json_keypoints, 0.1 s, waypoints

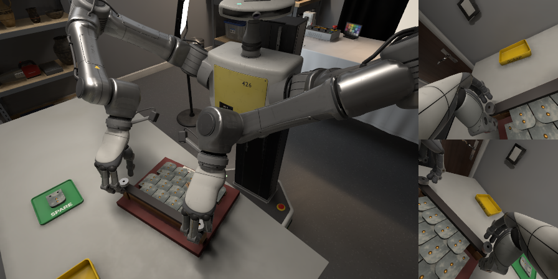R 589 -64 85, -1 0 -100, 94 33 -1, 42, tips 14 21 134, 26 80 135, 6 80 135, -11 43 71. L 561 186 87, 0 1 -100, -94 -33 0, 42, tips 14 -22 134, 25 -80 135, 7 -80 135, -11 -43 72. Base. Camera 771 408 589, -58 -50 -64, -63 78 -4
{"right": {"points": [590.1, -64.1, 205.2, 559.9, -74.4, 85.3, 618.8, -53.8, 85.0], "thumb": [13.8, 21.5, 134.4], "index": [25.7, 80.1, 135.2], "middle": [6.4, 80.0, 135.3], "ring": [-10.7, 43.2, 71.4]}, "left": {"points": [561.7, 185.1, 207.0, 531.8, 175.9, 87.1, 590.7, 196.4, 87.0], "thumb": [13.8, -21.5, 134.0], "index": [25.5, -80.0, 135.4], "middle": [6.9, -80.2, 135.0], "ring": [-10.6, -43.3, 71.6]}, "base": [0.0, 0.0, 0.000]}

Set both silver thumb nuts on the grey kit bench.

{"right": {"points": [591.0, -64.5, 205.3, 560.6, -72.3, 85.4, 620.2, -57.3, 85.1], "thumb": [13.7, 22.1, 134.4], "index": [25.7, 80.5, 135.2], "middle": [6.4, 79.5, 135.3], "ring": [-10.8, 43.3, 70.1]}, "left": {"points": [561.8, 186.2, 207.1, 531.3, 179.6, 87.2, 591.1, 194.8, 87.0], "thumb": [13.4, -20.7, 134.4], "index": [25.5, -79.9, 135.4], "middle": [6.9, -79.6, 135.0], "ring": [-10.6, -43.9, 71.4]}, "base": [0.1, 0.0, 0.000]}
